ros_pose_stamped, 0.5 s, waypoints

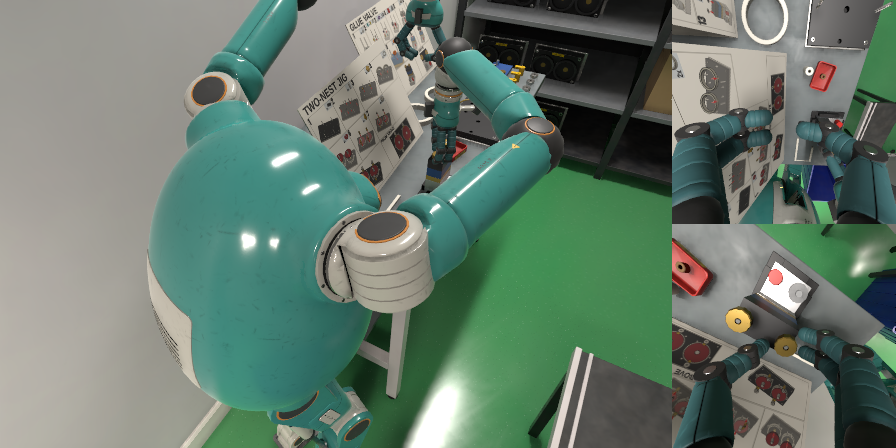R 476 71 984, -1 1 -100, -54 -84 -1, 32, tips 0 -25 145, 12 24 147, -12 24 147. L 587 264 1111, -1 0 -100, 37 -93 0, 23, tips 0 21 129, 12 -19 130, -12 -19 130. Base. Camera -222 -502 1619, 40 59 -70, 80 -60 -4
right_pose: {position: {x: 0.4757, y: 0.0715, z: 0.9840}, orientation: {x: -0.959, y: 0.282, z: 0.006, w: 0.005}}
right_gripper: {position: 0.0315}
right_thumb: {thumb_x: 0.0000, thumb_y: -0.0250, thumb_z: 0.1455}
right_index: {index_x: 0.0115, index_y: 0.0237, index_z: 0.1466}
right_middle: {middle_x: -0.0115, middle_y: 0.0235, middle_z: 0.1466}
left_pose: {position: {x: 0.5866, y: 0.2640, z: 1.1109}, orientation: {x: 0.982, y: 0.190, z: -0.007, w: 0.001}}
left_gripper: {position: 0.0227}
left_thumb: {thumb_x: 0.0000, thumb_y: 0.0207, thumb_z: 0.1292}
left_index: {index_x: 0.0115, index_y: -0.0190, index_z: 0.1302}
left_middle: {middle_x: -0.0115, middle_y: -0.0192, middle_z: 0.1303}
base: {forward: 0.0000, left: 0.0000, turn_left: 0.000}

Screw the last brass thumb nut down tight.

right_pose: {position: {x: 0.4757, y: 0.0715, z: 0.9841}, orientation: {x: -0.951, y: 0.309, z: 0.006, w: 0.005}}
right_gripper: {position: 0.0185}
right_thumb: {thumb_x: 0.0000, thumb_y: -0.0141, thumb_z: 0.1430}
right_index: {index_x: 0.0115, index_y: 0.0146, index_z: 0.1451}
right_middle: {middle_x: -0.0115, middle_y: 0.0150, middle_z: 0.1446}
left_pose: {position: {x: 0.5866, y: 0.2640, z: 1.1108}, orientation: {x: 0.982, y: 0.190, z: -0.007, w: 0.001}}
left_gripper: {position: 0.0222}
left_thumb: {thumb_x: 0.0000, thumb_y: 0.0208, thumb_z: 0.1292}
left_index: {index_x: 0.0115, index_y: -0.0189, index_z: 0.1303}
left_middle: {middle_x: -0.0115, middle_y: -0.0191, middle_z: 0.1304}
base: {forward: -0.0001, left: 0.0000, turn_left: 0.000}
